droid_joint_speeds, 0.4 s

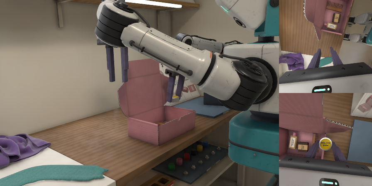R joints 97 33 -80 103 86 -98 71, 488 -126 122, 22 -1 -98, -4 -100 0, 54. L joints 123 33 -97 77 114 -107 -26, 491 204 256, 0 0 -100, -95 -32 -1, 39. Torso joints 310. Base. Camera -168 806 380, 67 -72 -20, -74 -67 -4

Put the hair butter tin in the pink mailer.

[0.07, -0.53, -0.09, -0.35, -0.01, 0.03, 0.17, 0.62, 0.01, -0.01, 0.00, -0.02, 0.01, -0.02, -0.01, 0.69, -0.008, 0.000, 0.000, 0.000]
